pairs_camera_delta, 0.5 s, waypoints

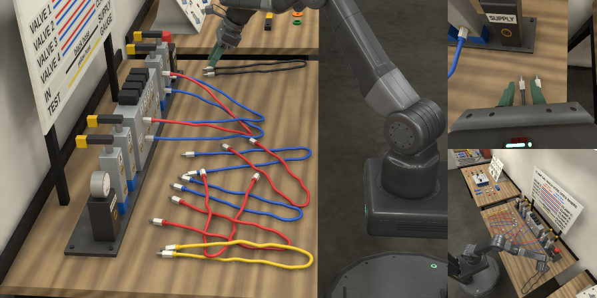R -37 -285 2223, -47 76 45, -8 -54 84, 32. Base. Camera 1025, -5 -84 -54

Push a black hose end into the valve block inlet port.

position x=+4 y=+31 z=+21 rotation rx=-0.1 ry=-0.6 rz=-0.3 | base forward=+0 left=+0 turn_left=+0.0
